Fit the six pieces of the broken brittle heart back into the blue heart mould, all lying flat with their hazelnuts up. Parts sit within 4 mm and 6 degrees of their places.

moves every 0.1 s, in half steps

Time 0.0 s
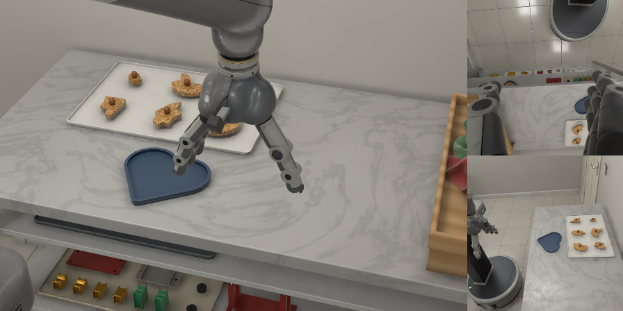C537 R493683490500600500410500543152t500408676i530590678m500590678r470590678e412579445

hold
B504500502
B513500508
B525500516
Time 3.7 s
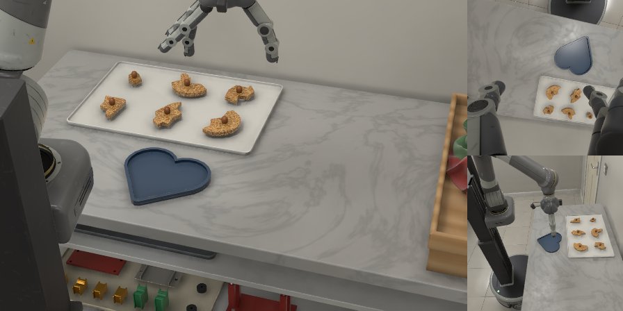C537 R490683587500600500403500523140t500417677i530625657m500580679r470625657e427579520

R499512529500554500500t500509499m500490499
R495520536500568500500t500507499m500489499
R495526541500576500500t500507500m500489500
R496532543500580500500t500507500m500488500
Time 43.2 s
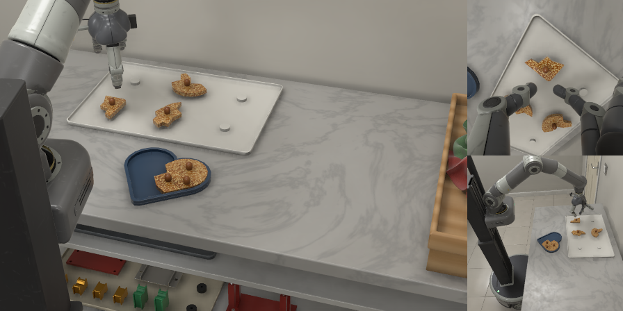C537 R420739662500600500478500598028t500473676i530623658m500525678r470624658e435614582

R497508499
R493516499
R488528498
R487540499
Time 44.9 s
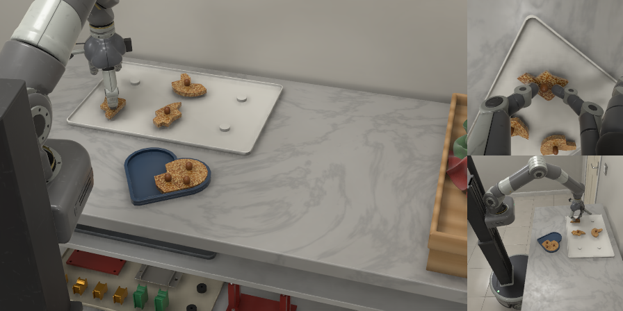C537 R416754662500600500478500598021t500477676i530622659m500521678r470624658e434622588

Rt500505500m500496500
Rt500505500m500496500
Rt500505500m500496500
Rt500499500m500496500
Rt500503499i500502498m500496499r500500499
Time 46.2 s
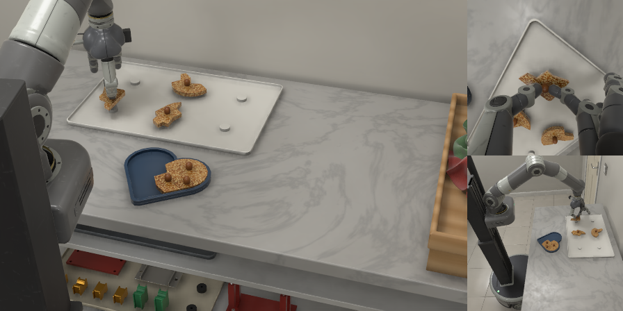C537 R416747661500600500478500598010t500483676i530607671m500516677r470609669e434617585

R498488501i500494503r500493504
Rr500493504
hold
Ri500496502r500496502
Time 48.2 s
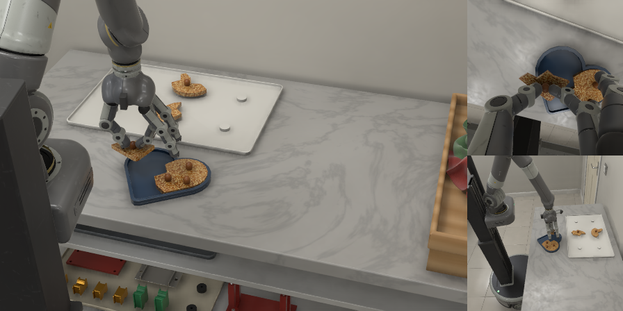C537 R436744598497600501600503492010t500483676i530594676m500516677r470597676e427588553

R530510402500582500500
R526518419498568501500
R520524438498552501500
R514528464500532500500
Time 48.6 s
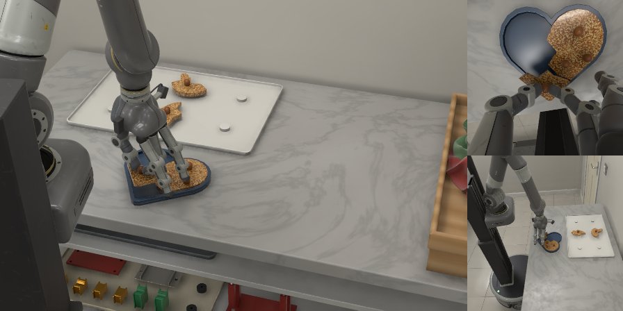C537 R441748580497600503582504442010t500483676i530594676m500516677r470597676e428586548

R506526483499514498500
R501516493499504498500
R497508499
hold
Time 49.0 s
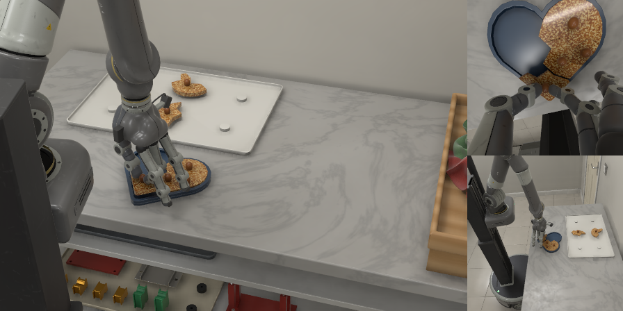C537 R442752578498600503578504437010t500483676i530594676m500516677r470597676e430588551

hold
hold
R500502500
R502504499501500502500
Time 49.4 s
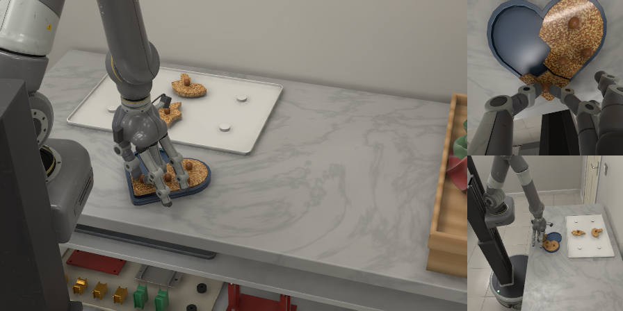C537 R442752578497600503578504437010t500483676i530594676m500516677r470597676e430588552

R500510500
R500512500
R500512500
R500510500
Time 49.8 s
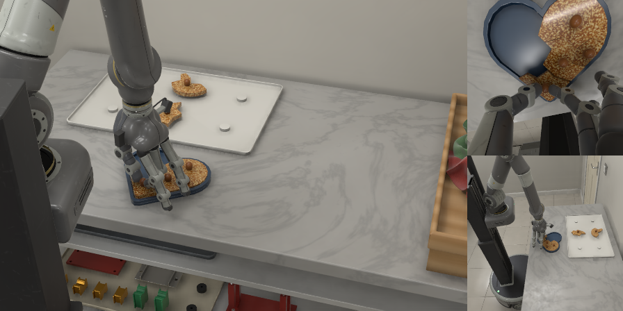C537 R442755578497600503578504437010t500483676i530594676m500516677r470597676e433590553

R499506498
hold
R497500497
hold
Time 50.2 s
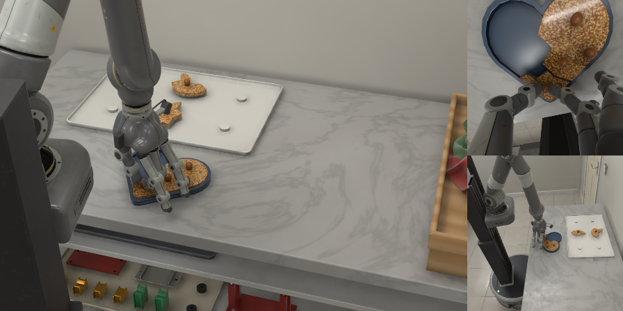C537 R442755578497600503578504437010t500483676i530594676m500516677r470597676e433590554

R499502498
hold
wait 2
Rt500504498m500494498
R499498498t500501500m500499500
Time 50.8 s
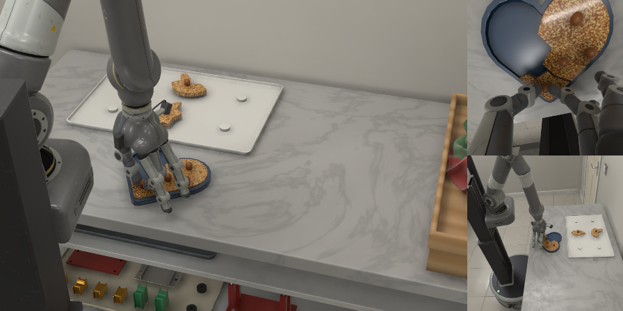C537 R442756578497600503578504437010t500483676i530594676m500516677r470597676e433591554

Rt500498500m500501500
R499498498t500497500m500503500
R500498500t500496500m500504500
Rt500494500i500509496m500505500r500508496
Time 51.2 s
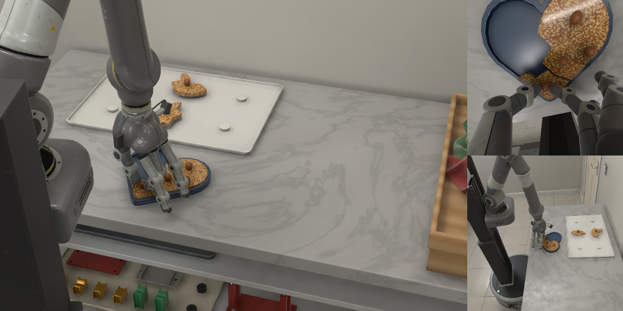C537 R441755577497600503578504437015t500480676i530594676m500519678r470597676e433590553

Ri500517491m500503500r500516491
Ri500517490r500521487
R500498500t500497500i500515490m500503500r500517488
R500492500i500514490
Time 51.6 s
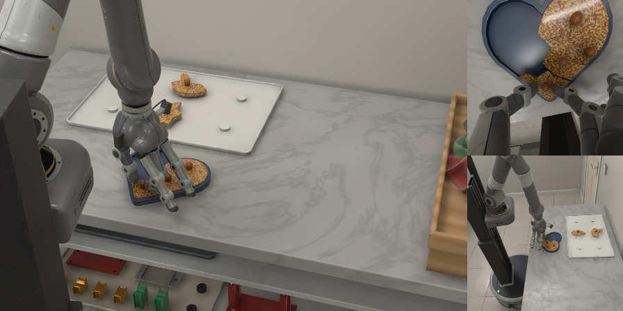C537 R442755577497600503578504437025t500475676i530613666m500523678r470617664e433590553

R498484501t500498500i500511491r500507494
R500464504500498500500i500507494e483478464
R502446510500492500500r500503497e474470450
R507440529500480500500
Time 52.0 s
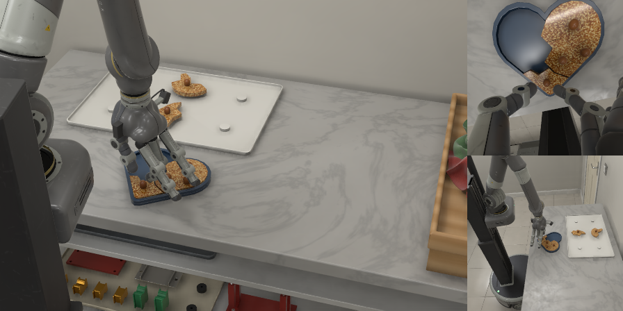C537 R441749578497600503579504438028t500473676i530623658m500525678r470623659e429585546

R512446556498466501500r500502498
R518464588497448499500r500504496
R520482610499434498500
R522496618499426498500
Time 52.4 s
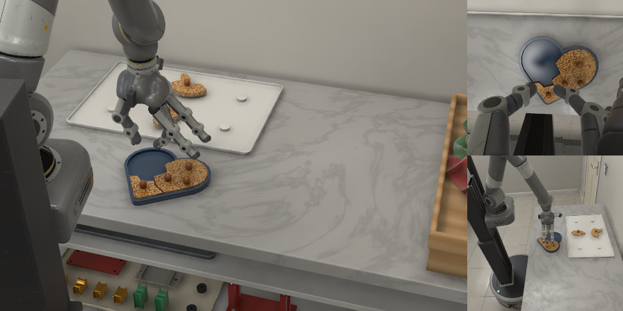C537 R444739593497600502594503466029t500473676i530624657m500525678r470622660e428585547

R521500623499424498500
R521502623499424498500
R521500623501424497500e545550553
R520500621502426499500
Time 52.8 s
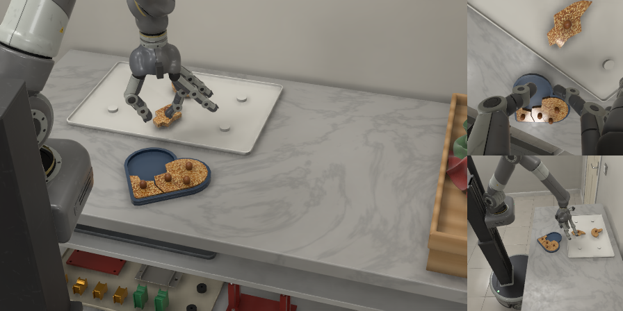C537 R450739623498600499595502531029t500473676i530624657m500525678r470622659e436596560

R522500614502430499500
R517500597504438499500
R513498575504452499500
R508498546504470499500
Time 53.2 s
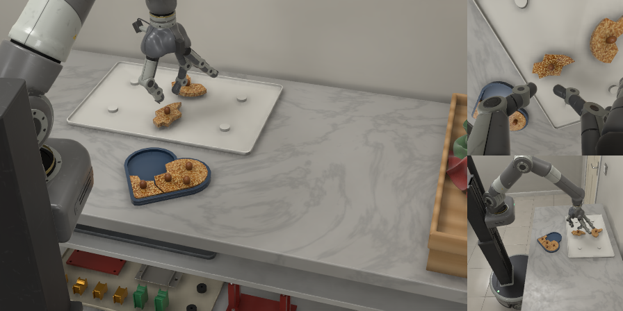C537 R453739644499600499571501570029t500473676i530624657m500525678r470622659e443606570

R505500524502486499500
R501500508502496499500
R501500502
hold
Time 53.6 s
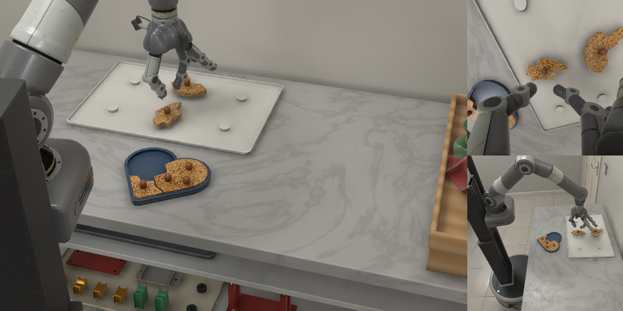C537 R454739648500600500566500575029t500473676i530624657m500525678r470622659e443608571

hold
R498508501
R494516502
R491528506
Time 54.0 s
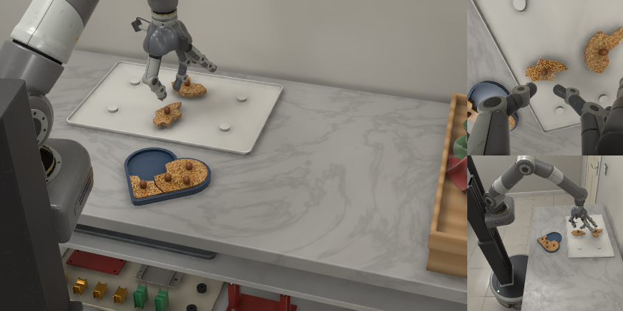C537 R454741648499600500566500575029t500473676i530624657m500525678r470622659e444609572

R492538507
R492542507
R493542505
R495536504
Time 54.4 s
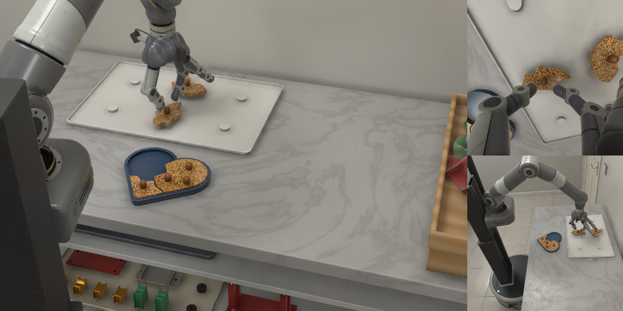C537 R452750649499600500566500575029t500473676i530624657m500525678r470622659e444614577

R498528501
R500516500
R500508500
R498502501
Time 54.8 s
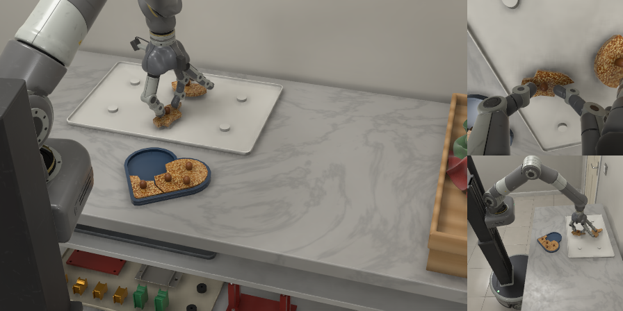C537 R452754650499600500566500575029t500473676i530624657m500525678r470622659e444617578

hold
hold
hold
R500500500t500506500m500496500r500503497
R500502500
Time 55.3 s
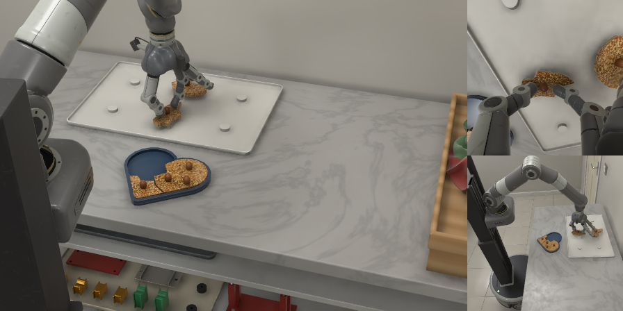C537 R452754650500600500566500575027t500474676i530624657m500524678r470622660e444616578

Rm500496500
Rt500506500m500496500
Rt500505500m500496501
Rt500506500m500496501
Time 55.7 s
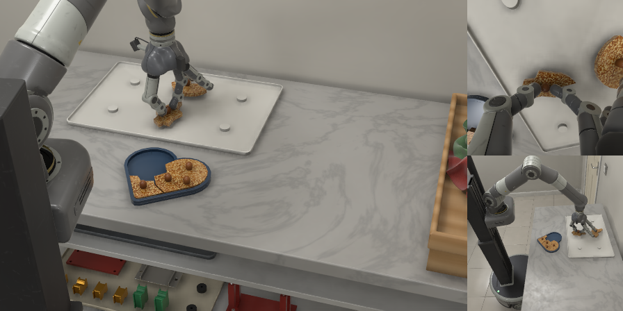C537 R452754650500600500566500575014t500481676i530624657m500519678r470621660e444617579

R500502500t500506500m500495500
Rt500502499m500496498
Rt500505497i500497503m500491496r500501499
R500502500t500508496i500493506m500486494r500497502
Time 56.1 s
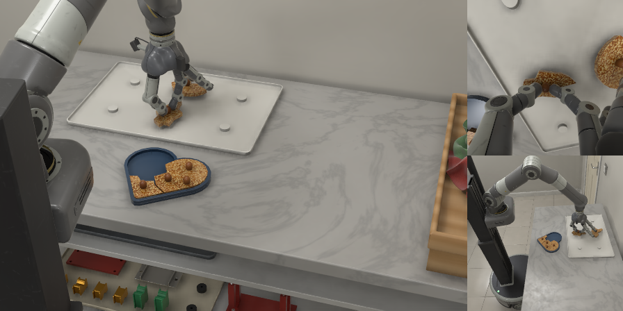C537 R452754650499600500566500575011t500483676i530623658m500517678r470620661e444617579

R500500500t500509496i500493506m500485494r500493505
R500492500t500509496i500492506r500493505e502498495
R500484500i500492506r500496503e501492491
R499470498i500492506r500499500e497484488
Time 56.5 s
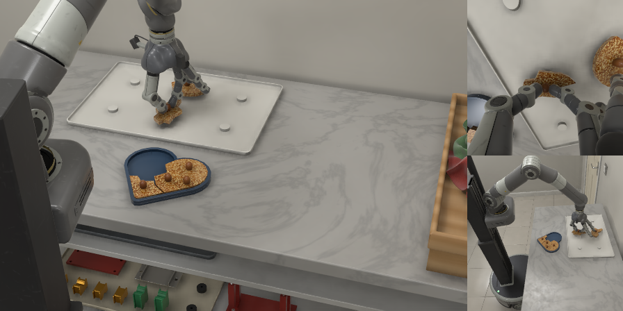C537 R452752650500600500566500575010t500483675i530613666m500517678r470607671e444616578

R499462498i500492505r500501499e495480487
R500466500i500492505e495482487
R501474502e496488491
R500486500i500494503r500504497e499494496
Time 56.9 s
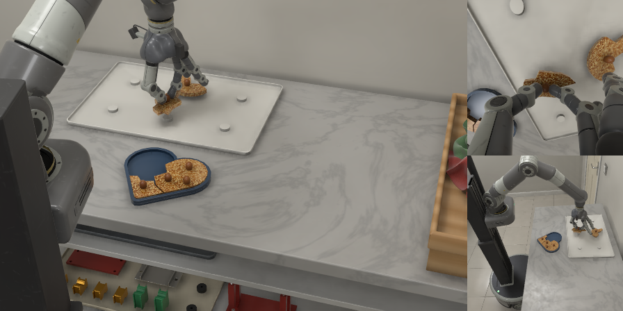C537 R452745650500600500566500575010t500483675i530604672m500517678r470604673e443612575

Re500498500
R500500500i500495502
Ri500495502
R500498500499498498500i500495502
R498496494499496498500
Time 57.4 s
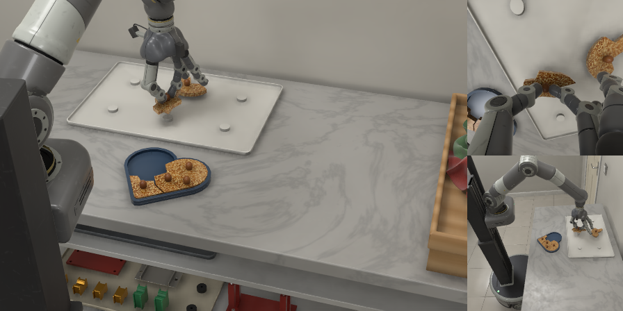C537 R452745650500600500566500575010t500483675i530597675m500517678r470602674e443612575

R497496486500494500500
R494496464500484500500
R488496438500470500500
R481496411500456500500
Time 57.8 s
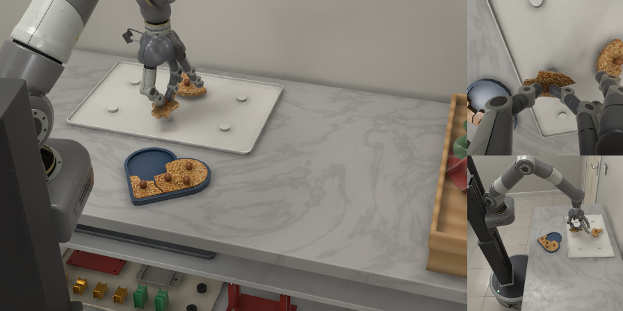C537 R450744642500600500555500583010t500483675i530595676m500517678r470602674e443607570

R477496393499448503500
R475498385499444503500e507458432
R475498383498442501500e506460433
R474504386498444501500
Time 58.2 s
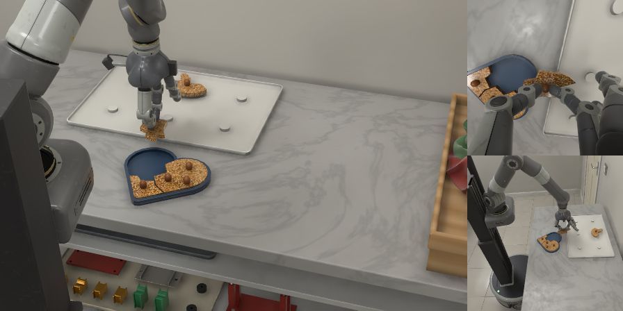C537 R445744621500600500522500598010t500483675i530595676m500517678r470602674e444597556

R477510393496446501500
R480520413496456501500
R485526435498468501500
R491526461498480501500
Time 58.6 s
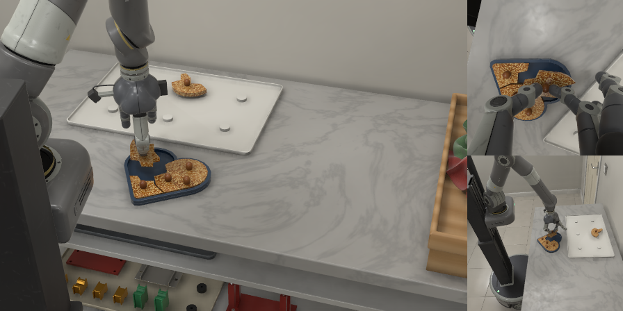C537 R440748598500600500482500598010t500483675i530595676m500517678r470602674e443593549

R495524483
R498516494498498501500
R499508498
R500502500
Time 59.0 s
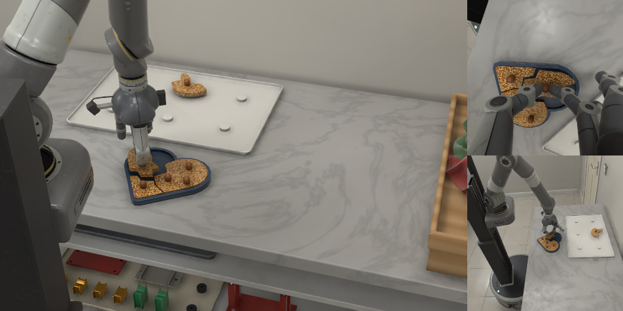C537 R440752595499600499478501597010t500483675i530595676m500517678r470602674e444595551

hold
hold
R500504500
R500506500
